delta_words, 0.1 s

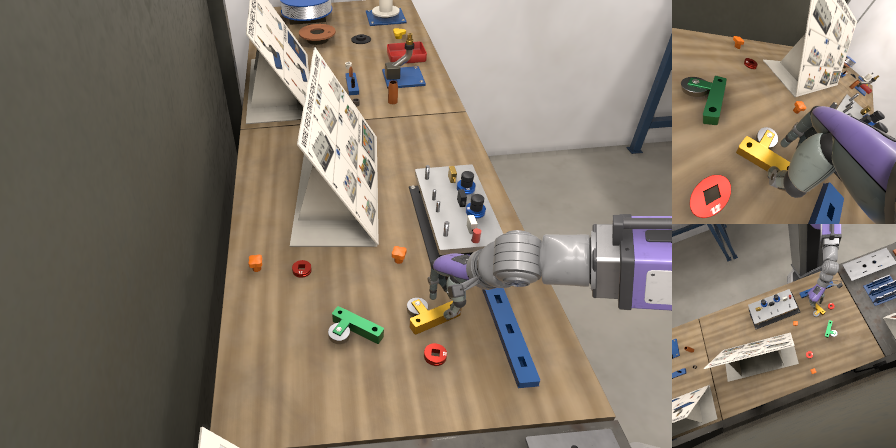R 155 788 657, -13 99 -6, -42 0 91, 16, tips 15 23 122, 15 72 123, 6 36 87, -8 31 78, -18 33 70. Base. Camera 834, -3 67 75, 100 5 0

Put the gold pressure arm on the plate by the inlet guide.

R down 1 away 1 close 1t500501500i500500500m500500500r500500500l501499501
